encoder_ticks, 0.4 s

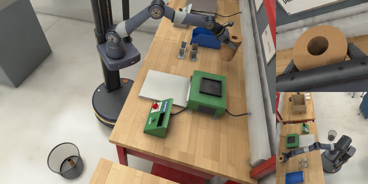R joints -52 58 36 0 28 0, 568 643 1102, 52 66 -53, 79 -62 0, 97. Torso joints 504. Camera 1186 -395 1831, -56 30 -77, 46 89 1
1461,2712,2453,2054,2369,2044,97,504

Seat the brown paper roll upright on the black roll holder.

1485,2691,2431,2044,2408,2051,87,504
